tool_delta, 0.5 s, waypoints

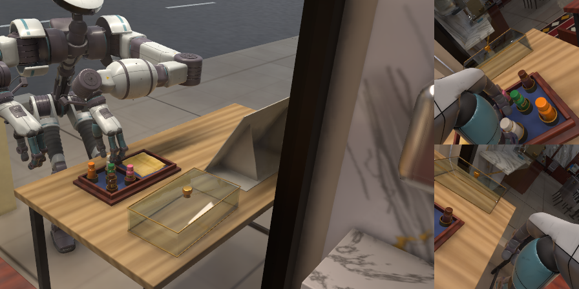R -490 636 1151, 0 100 0, 81 0 -59, 33, tips 21 31 153, 30 85 155, 6 84 154. L -315 720 1364, 4 100 -2, -80 4 60, 33, tips 22 -31 153, 30 -84 154, 5 -84 155. Camera 803, 3 43 90, 100 -7 0

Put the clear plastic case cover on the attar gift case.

R500500500500500500501t500500500i500500500m500500500 L500498452500500500499t500501500i500500500m500500500
